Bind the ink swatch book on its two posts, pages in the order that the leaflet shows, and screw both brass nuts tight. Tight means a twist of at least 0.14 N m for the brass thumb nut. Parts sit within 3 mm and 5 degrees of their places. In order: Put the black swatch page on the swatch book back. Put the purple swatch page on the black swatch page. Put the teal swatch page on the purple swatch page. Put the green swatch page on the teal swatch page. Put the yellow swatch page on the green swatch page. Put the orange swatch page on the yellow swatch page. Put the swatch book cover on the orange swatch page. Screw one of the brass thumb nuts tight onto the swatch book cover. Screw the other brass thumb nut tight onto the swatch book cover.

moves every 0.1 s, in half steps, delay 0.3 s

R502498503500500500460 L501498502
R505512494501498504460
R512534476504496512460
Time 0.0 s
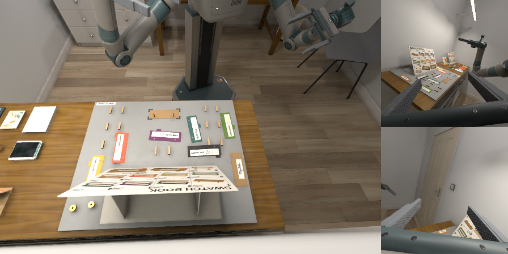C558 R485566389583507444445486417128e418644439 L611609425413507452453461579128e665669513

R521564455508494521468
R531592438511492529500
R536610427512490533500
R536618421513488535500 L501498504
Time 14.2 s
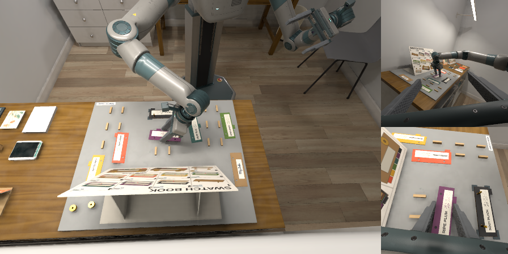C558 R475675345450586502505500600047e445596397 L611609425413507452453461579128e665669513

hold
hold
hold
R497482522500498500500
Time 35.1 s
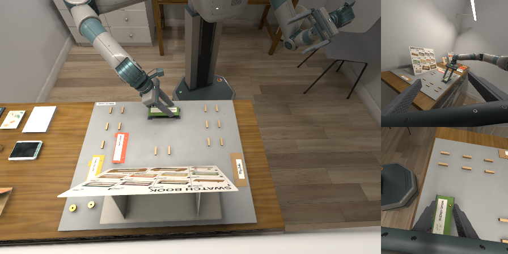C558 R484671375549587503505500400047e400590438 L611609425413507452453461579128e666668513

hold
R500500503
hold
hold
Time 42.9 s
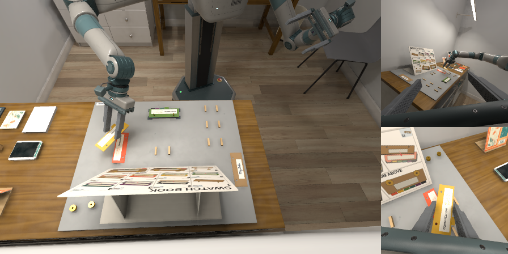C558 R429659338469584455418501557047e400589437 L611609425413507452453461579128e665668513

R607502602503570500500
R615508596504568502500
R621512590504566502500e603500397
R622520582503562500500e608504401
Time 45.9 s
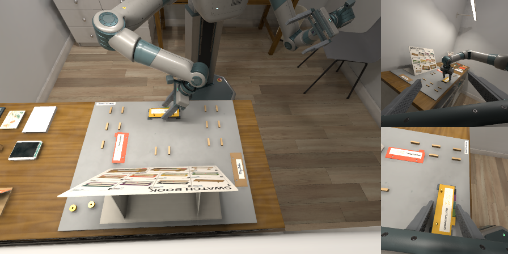C558 R474674375445584498496500600061e434594404 L611609425413507452453461579128e665668513

R454438462509452486500
R426448440513424481500
R411464426512406479500
R407476417507396482500
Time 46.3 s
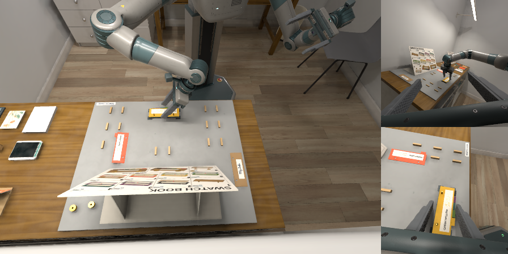C558 R473669374447584497492499600061e432592405 L611609425413507452453461579128e665668513

R407486414501392487500
R409492410495392494500
R408496409490394497500
R408502409484396502500
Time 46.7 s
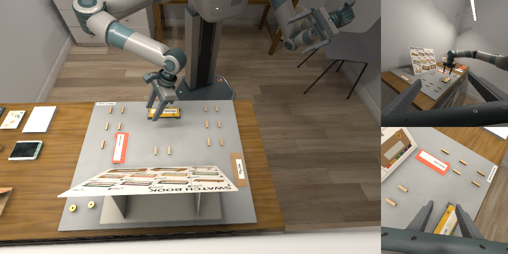C558 R460663363462591482448496585061e414588419 L610609425413507452453461579128e665668513

R407512407480398507500
R416520416477410509500
R434526427480430510500
R457524448483454507500
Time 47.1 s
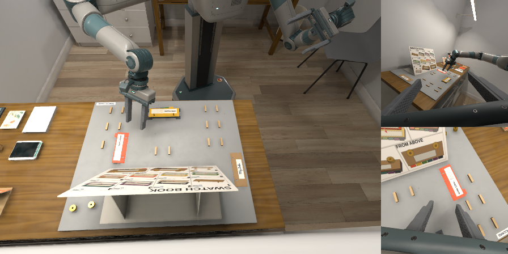C558 R444663346485590460406500534061e399589439 L611609425413507452453461579128e665668513

R479516471
hold
hold
R500498500
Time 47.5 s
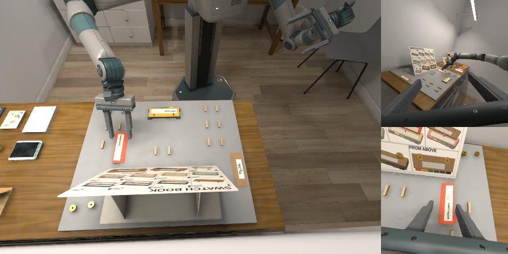C558 R434667335498586449400497499061e397589443 L610609425413507452453461579128e665668513

hold
R500500500
R501510494499500498500
R498522487499500496500
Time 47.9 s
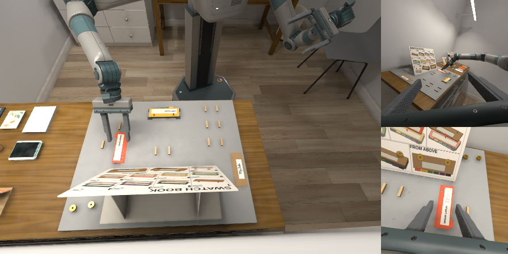C558 R433668334499585447400496495061e396589444 L611609425413507452453461579128e665668513

R497532480498500494500
R498534477498500494500
R497532480
R499526481
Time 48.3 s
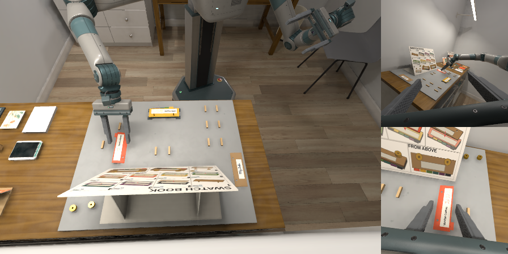C558 R433670332501584446400497495061e397590443 L611609425413507452453461579128e665668513

R499516488
hold
R500502500
hold
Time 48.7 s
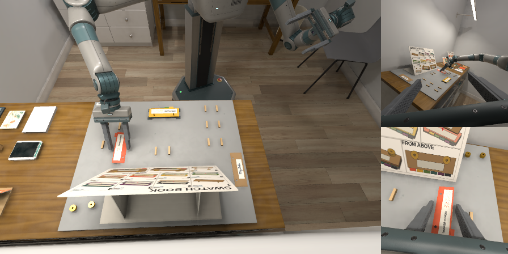C558 R432676328502584446400500495061e399591439 L610609425413507452453461579128e665668513

hold
R500502500500500500482
hold
hold
hold
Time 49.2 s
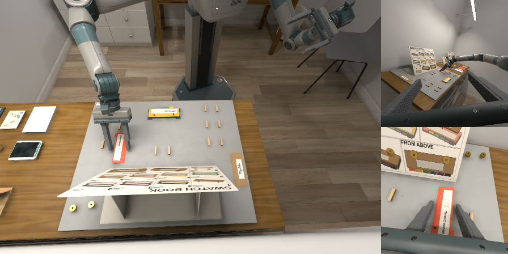C558 R432676328503584446400500495061e399591439 L611609425413507452453461579128e665668513

R503500500
R502490499500500500495
R502478499
R504466499
R505460504
R504468505
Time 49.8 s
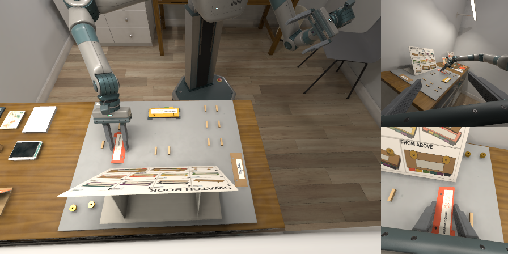C558 R432676328503584446400500495046e399591439 L610609425413507452453461579128e665668513

R501480504
hold
hold
hold
